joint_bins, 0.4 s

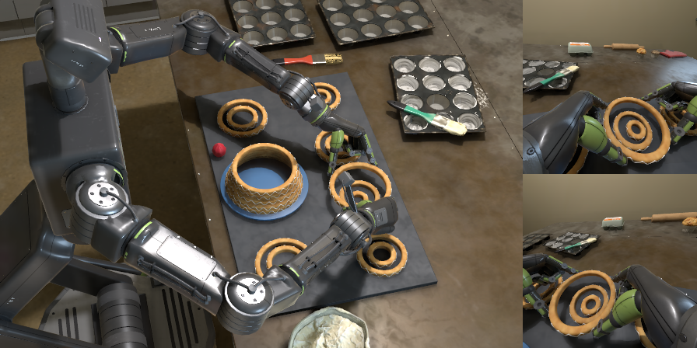R joints 72 45 -86 79 92 -26 40, 622 -140 859, 0 68 -73, 100 0 1, 64, tips 13 -7 124, 14 99 126, 6 44 68, -10 41 60, -21 40 54. L joints 72 25 -86 78 57 -31 79, 623 -24 860, 1 -68 -74, -100 -1 -1, 65, tips 13 9 124, 14 -98 126, 6 -43 70, -10 -41 62, -21 -39 57. Torso joints 363. Base. Camera 131 -1134 2288, 15 62 -77, 97 -23 0

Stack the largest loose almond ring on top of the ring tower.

133 132 126 137 122 125 139 130 128 128 128 128 128 128 128 128 128 128 128 128 128 128 128 133 133 126 138 127 124 135 135 128 128 128 128 128 128 128 128 127 128 128 127 128 127 126 129 128 128 128
